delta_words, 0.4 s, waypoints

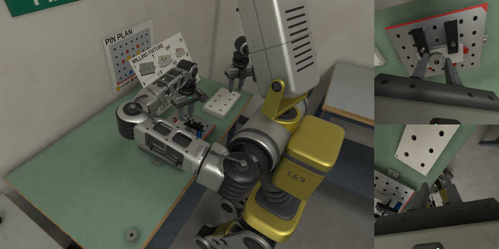R 238 582 889, 0 100 0, 96 0 28, 36. L 8 594 702, 0 100 0, -84 0 -54, 35. Base. Camera 740, 2 67 74, 100 -2 0

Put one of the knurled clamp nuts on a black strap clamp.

R right 0 ccw 1 open 1 L right 28 down 12 away 24 ccw 9 close 34 B500500500
